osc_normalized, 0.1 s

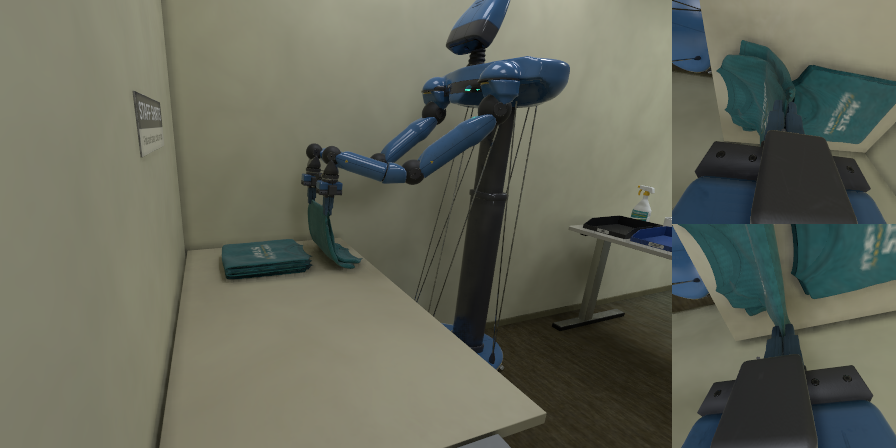R 683 -186 240, 6 1 -100, 99 9 6, 6. L 661 45 242, 6 0 -100, 99 10 6, 7. Base. Camera 975 1363 571, -25 -93 -27, -97 25 3

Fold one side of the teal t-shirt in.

[-0.002, 0.000, 0.054, 0.000, 0.000, 0.000, 0.91, 0.000, -0.001, 0.053, 0.000, 0.000, 0.000, 0.91, 0.000, 0.000, 0.000]
